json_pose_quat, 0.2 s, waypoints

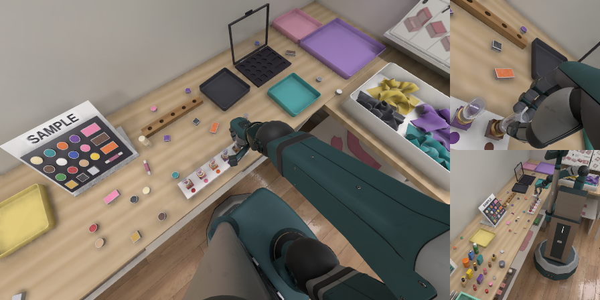R 151 368 107, -2 -3 -100, 29 96 -3, 13, tips 16 32 124, 22 60 125, 4 60 125. Base. Head 52 69. Camera -25 217 606, 23 28 -93, 78 -62 0
{"arm": {"position": [0.151, 0.368, 0.107], "rotation": [0.006, -0.148, -0.989, 0.015], "gripper": 0.013, "thumb": [0.016, 0.032, 0.124], "index": [0.022, 0.060, 0.125], "middle": [0.004, 0.060, 0.125]}, "base": [0.000, 0.000, 0.000], "head": [0.900, 1.200]}

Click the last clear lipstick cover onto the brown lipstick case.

{"arm": {"position": [0.151, 0.368, 0.104], "gripper": 0.000, "thumb": [0.018, 0.055, 0.116], "index": [0.021, 0.046, 0.119], "middle": [0.004, 0.052, 0.122]}}
